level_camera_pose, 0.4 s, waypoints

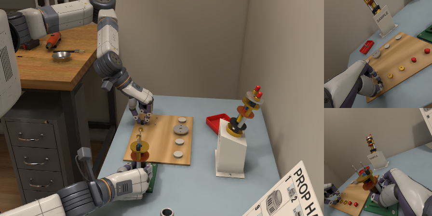R -57 611 744, 15 36 92, 99 -12 -12, 7, tips 22 31 124, 17 63 125, 6 43 72, -10 40 64, -21 39 58. L -65 630 1015, 2 100 0, -99 2 11, 0, tips 15 -37 124, 16 -57 126, 6 -44 67, -10 -40 59, -21 -40 53. Base. Camera 1475, 0 50 87, 100 -1 0
R486653436515536592599488488007t500500500i500500500m500500500r500500500l500500500 L484658504502600500401502511000t500500500i500500500m500500500r500500500l500500500 B500500500

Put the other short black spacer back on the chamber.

R486656436514537592599490489008t493499500i498500500m501500499l500500499 L484652503502600500401502512000t501489497i502511496m500499496r500499498l500499499
